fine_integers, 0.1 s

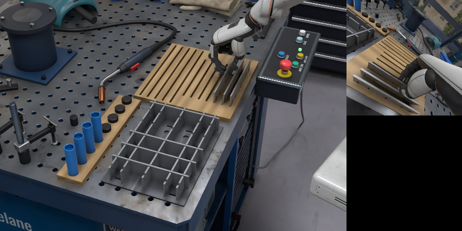R 648 -79 58, -4 -1 -100, 95 30 -4, 10, tips 22 51 177, 34 82 178, 9 82 177, -14 57 94, -30 56 84. Base. Camera -189 1246 1129, 49 -60 -63, -78 -63 0
64765,-7893,5835,-18481,-25086,510,1019,2183,5057,17687,3366,8226,17836,945,8186,17732,-1381,5728,9353,-3012,5594,8413,0,0,0

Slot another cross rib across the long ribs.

64788,-7918,5437,-18509,-25105,492,1014,2180,5043,17691,3427,8250,17827,936,8120,17767,-1385,5729,9349,-2975,5596,8430,-17,-11,-1
